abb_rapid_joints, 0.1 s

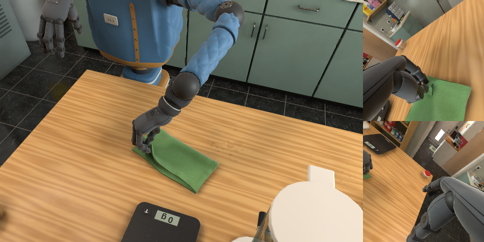R joints 120 3 -78 76 -108 97 -109, 565 53 252, 0 0 -100, 100 0 0, 96, tips 17 -13 122, 29 106 124, 6 107 125, -18 107 121. L joints -65 134 58 67 137 -43 -56, 679 327 33, 13 2 -99, -59 80 -6, 0, tips 19 -47 120, 25 -60 125, 6 -56 124, -13 -52 121. Torso joints 285. Camera 1163 568 716, -65 -18 -74, -30 95 3
T_ROB_R: MoveAbsJ [120.0,2.6,-77.9,76.4,-107.9,97.1,-109.0], vmax, fine, tool0;
T_ROB_R: g_MoveTo 96.0;
T_ROB_R: Set_thumb [16.8,-12.7,121.9];
T_ROB_R: Set_index [29.1,105.9,123.5];
T_ROB_R: Set_middle [5.6,107.0,124.6];
T_ROB_R: Set_ring [-18.0,106.8,121.1];
T_ROB_L: MoveAbsJ [-65.0,133.8,58.3,66.9,137.1,-43.4,-55.6], vmax, fine, tool0;
T_ROB_L: g_MoveTo 0.0;
T_ROB_L: Set_thumb [18.8,-46.6,120.0];
T_ROB_L: Set_index [24.7,-60.4,125.4];
T_ROB_L: Set_middle [5.6,-55.5,123.6];
T_ROB_L: Set_ring [-13.0,-51.9,121.3];
Set_torso [284.6];

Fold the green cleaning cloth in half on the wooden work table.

T_ROB_R: MoveAbsJ [119.9,2.7,-78.0,76.5,-107.9,97.0,-108.9], vmax, fine, tool0;
T_ROB_L: MoveAbsJ [-65.9,134.7,57.7,65.2,139.8,-43.8,-59.2], vmax, fine, tool0;
T_ROB_L: Set_thumb [21.8,-72.3,105.0];
T_ROB_L: Set_index [22.7,-35.4,114.4];
T_ROB_L: Set_middle [5.6,-45.9,118.6];
T_ROB_L: Set_ring [-13.1,-51.8,121.3];
Set_torso [285.9];
